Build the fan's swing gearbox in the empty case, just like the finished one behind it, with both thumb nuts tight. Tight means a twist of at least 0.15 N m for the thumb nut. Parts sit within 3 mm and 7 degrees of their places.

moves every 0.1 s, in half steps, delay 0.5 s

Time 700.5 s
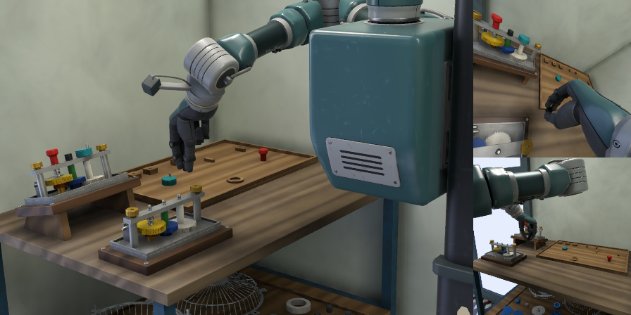C516 R470600599500600500457500591007t515536625i524557625m507557625r490541559l479541554e543536629

R488498450500468500500
R491500447500470500500
R492502445500470500500
R491502450500474500500
R491502452500482500500
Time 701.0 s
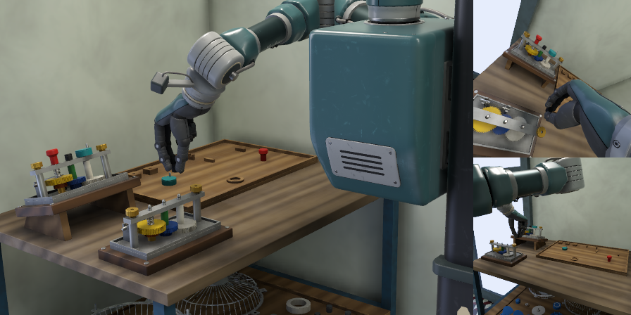C516 R466597587500600500433500574007t515536625i524557625m507557625r490541559l479541554e540534628

R492506455499492501500
R492512461
R494518476500500500500
R498520490
R500512497
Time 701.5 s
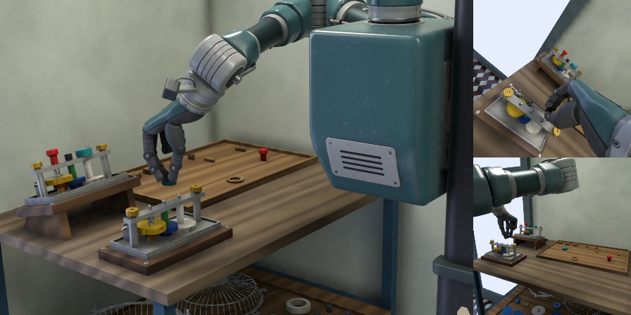C516 R463598574500600500416500554007t515536625i524557625m507557625r490541559l479541554e535534625

hold
hold
hold
hold
hold
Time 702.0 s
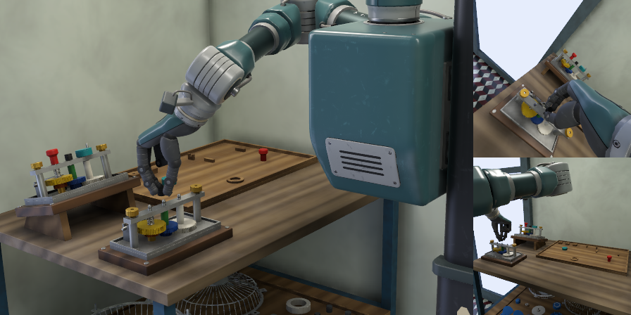C516 R462602567500600500414500552007t515536625i524557625m507557625r490541559l479541554e529536622

hold
R498500496
hold
R498498496
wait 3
R503502497
hold
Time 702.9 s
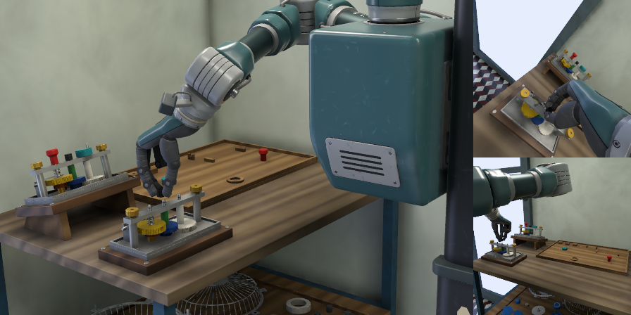C516 R462602567500600500415500552007t515536625i524557625m507557625r490541559l479541554e529537622

R503504497
R503504497
R504504498
hold
hold
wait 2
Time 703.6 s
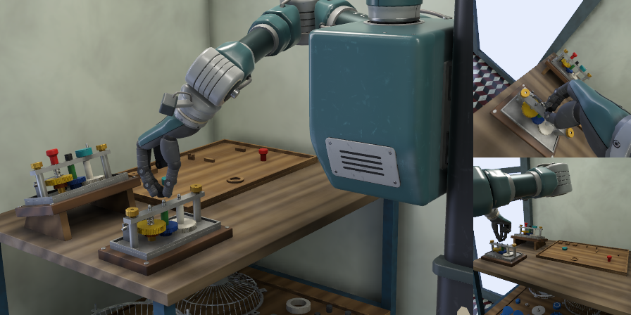C516 R462602567500600500415500552007t515536625i524557625m507557625r490541559l479541554e529537622

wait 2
R501500499
R501502499
R501502499
R501502499
R501504499
hold
R501502499
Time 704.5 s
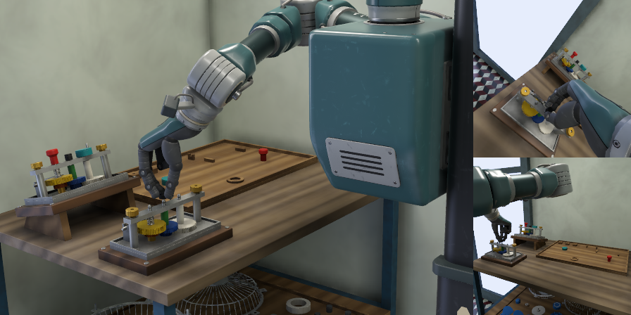C516 R462603567500600500415500552007t515536625i524557625m507557625r490541559l479541554e529537622

R503502497
R501504496
R500504497
R500504497
hold
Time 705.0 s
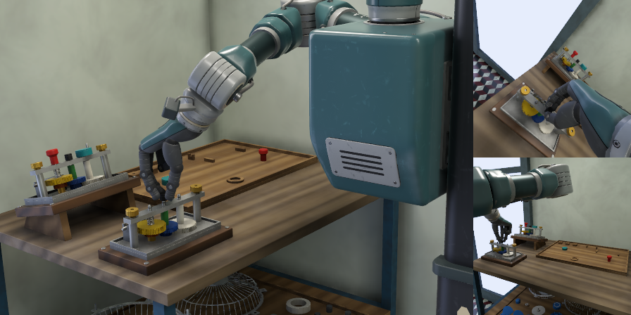C516 R463604568500600500415500552007t515536625i524557625m507557625r490541559l479541554e529538622

R500504497
R501504496
R501504496
hold
hold
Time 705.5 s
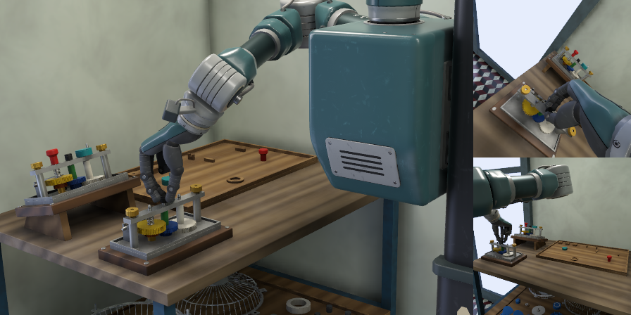C516 R463605568500600500415500552007t515536625i524557625m507557625r490541559l479541554e529538623

hold
R499500499
hold
R500502497
hold
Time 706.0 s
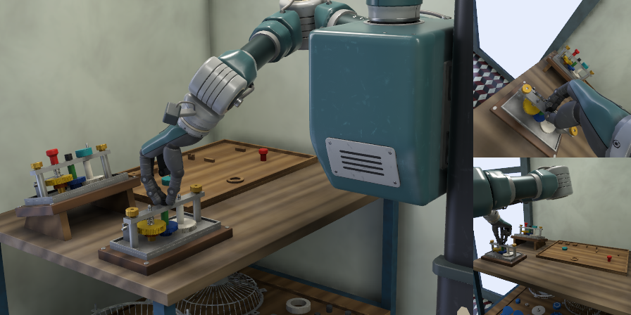C516 R463606567500600500415500552006t515536625i524557625m507557625r490541559l479541554e529539622

R500504497
hold
R501504499
Rt500505498i500499500m500499500
hold
